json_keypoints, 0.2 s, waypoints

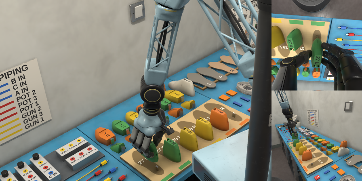R 460 234 124, 14 3 -99, -26 97 -1, 29, tips 0 -25 175, 30 22 176, 0 27 178, -30 25 177. Camera -557 700 1067, 78 -33 -53, -44 -89 -9
{"arm": {"points": [442.6, 230.3, 242.9, 466.2, 210.4, 124.4, 453.3, 258.0, 124.1], "thumb": [0.0, -25.5, 174.7], "index": [30.3, 21.6, 176.5], "middle": [0.0, 27.1, 177.9], "ring": [-30.3, 25.3, 177.4]}}

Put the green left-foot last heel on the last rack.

{"arm": {"points": [427.4, 226.0, 226.9, 448.5, 212.8, 108.2, 439.5, 246.1, 107.9], "thumb": [0.0, -7.0, 167.6], "index": [30.3, 16.0, 174.5], "middle": [0.0, 12.8, 173.8], "ring": [-30.3, 12.2, 173.4]}}
